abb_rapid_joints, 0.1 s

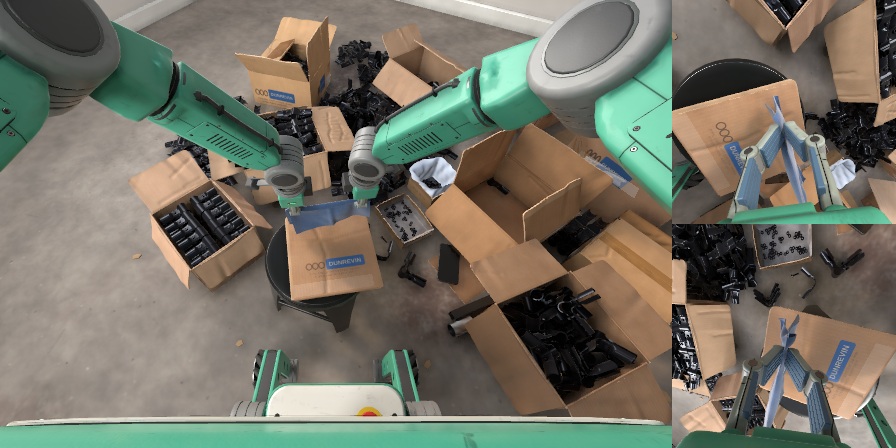R joints 91 -3 36 70 -84 -34 -22, 578 -59 379, 24 3 -97, -96 -13 -24, 4. L joints 95 -1 31 78 -89 -33 2, 556 102 378, 24 3 -97, 96 14 24, 3. Torso joints 5. Base. Head 0 57. Camera 114 0 994, 54 0 -84, 0 -100 0
T_ROB_R: MoveAbsJ [90.8,-2.9,36.3,69.6,-83.8,-34.5,-22.0], vmax, fine, tool0;
T_ROB_R: g_MoveTo 3.7;
T_ROB_L: MoveAbsJ [94.6,-1.2,31.4,78.3,-89.2,-32.9,2.1], vmax, fine, tool0;
T_ROB_L: g_MoveTo 3.2;
Set_torso [5.0];
Set_base [0.0,0.0,0.0];
Set_head [-0.1,57.2];

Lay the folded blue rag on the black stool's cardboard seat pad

T_ROB_R: MoveAbsJ [90.2,-4.3,32.5,72.2,-88.3,-30.7,-14.6], vmax, fine, tool0;
T_ROB_R: g_MoveTo 1.0;
T_ROB_L: MoveAbsJ [93.3,-3.3,28.6,79.7,-94.1,-30.6,9.7], vmax, fine, tool0;
T_ROB_L: g_MoveTo 0.8;
